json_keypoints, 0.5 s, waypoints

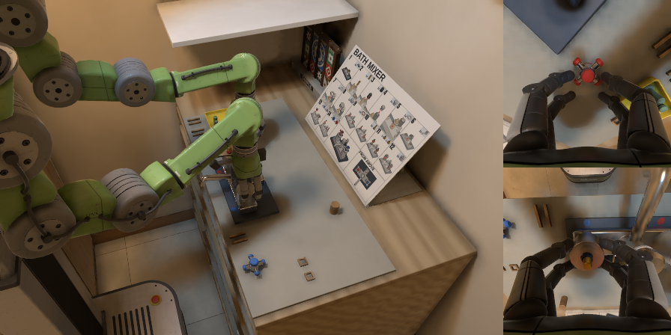R 487 -22 90, 0 0 -100, 0 100 0, 36, tips 19 -26 146, 18 26 146, -18 27 146, -18 -27 146. L 571 236 44, -1 0 -100, -71 70 0, 37, tips 18 27 146, 18 -26 147, -18 -26 147, -18 26 147. Base. Camera 280 -682 896, 22 66 -72, 95 -32 0
{"right": {"points": [487.2, -22.3, 210.1, 486.9, -50.4, 90.1, 487.1, 6.0, 90.1], "thumb": [19.3, -26.1, 146.0], "index": [18.4, 26.3, 146.0], "middle": [-18.4, 26.5, 145.9], "ring": [-18.4, -26.9, 145.8]}, "left": {"points": [571.7, 236.3, 163.8, 550.5, 256.2, 44.0, 591.1, 216.1, 43.7], "thumb": [18.3, 26.8, 146.3], "index": [18.4, -26.3, 146.9], "middle": [-18.4, -26.5, 146.8], "ring": [-18.4, 26.3, 146.7]}, "base": [0.0, 0.0, 0.000]}

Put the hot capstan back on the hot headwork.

{"right": {"points": [487.3, -21.6, 231.2, 487.0, -59.5, 111.2, 487.3, 16.3, 111.3], "thumb": [18.4, -35.9, 146.0], "index": [18.4, 36.0, 146.1], "middle": [-18.4, 35.4, 147.0], "ring": [-18.4, -35.8, 146.9]}, "left": {"points": [571.4, 236.2, 154.9, 561.1, 245.6, 34.9, 580.5, 226.5, 34.8], "thumb": [18.3, 13.4, 143.2], "index": [18.4, -6.9, 141.8], "middle": [-18.4, -7.3, 142.0], "ring": [-18.4, 8.3, 141.8]}, "base": [0.0, 0.1, 0.000]}
